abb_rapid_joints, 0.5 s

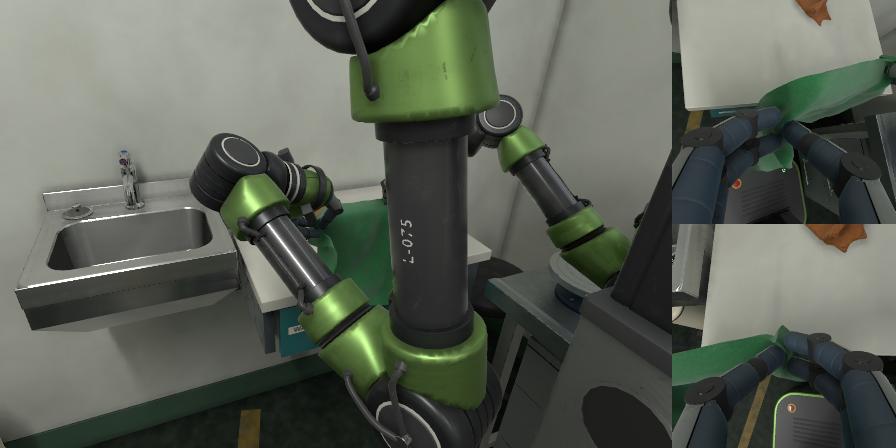R joints -17 -11 140 44 -83 105, 430 -20 1013, 51 25 -82, 12 -97 -22, 0, tips 0 -8 145, 12 9 146, -12 9 146. L joints 26 -19 142 78 -110 82, 375 158 1012, 50 -42 -76, -24 -91 35, 0, tips 0 7 146, 12 -11 147, -12 -9 146. Torso joints 630. Base. Camera -207 390 1337, 81 -37 -46, -40 -92 4
T_ROB_R: MoveAbsJ [-17.3,-11.3,140.0,43.5,-83.0,104.8], vmax, fine, tool0;
T_ROB_R: g_MoveTo 0.0;
T_ROB_R: Set_thumb [0.0,-7.7,145.1];
T_ROB_R: Set_index [11.5,8.7,146.5];
T_ROB_R: Set_middle [-11.5,8.6,145.7];
T_ROB_L: MoveAbsJ [25.5,-19.2,141.7,77.6,-110.3,81.9], vmax, fine, tool0;
T_ROB_L: g_MoveTo 0.0;
T_ROB_L: Set_thumb [0.0,7.2,145.8];
T_ROB_L: Set_index [11.5,-10.5,146.6];
T_ROB_L: Set_middle [-11.5,-8.5,145.8];
Set_torso [629.6];
Set_base [0.0,0.0,0.0];

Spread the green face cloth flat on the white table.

T_ROB_R: MoveAbsJ [-17.8,-11.2,133.9,41.9,-79.1,103.1], vmax, fine, tool0;
T_ROB_R: Set_thumb [0.0,8.6,136.4];
T_ROB_R: Set_index [11.5,-4.4,140.9];
T_ROB_R: Set_middle [-11.5,-3.0,140.8];
T_ROB_L: MoveAbsJ [16.4,-20.1,141.9,59.7,-110.1,64.2], vmax, fine, tool0;
T_ROB_L: Set_thumb [0.0,-10.7,136.2];
T_ROB_L: Set_index [11.5,2.2,141.4];
T_ROB_L: Set_middle [-11.5,3.1,140.8];
Set_base [0.1,0.0,0.0];
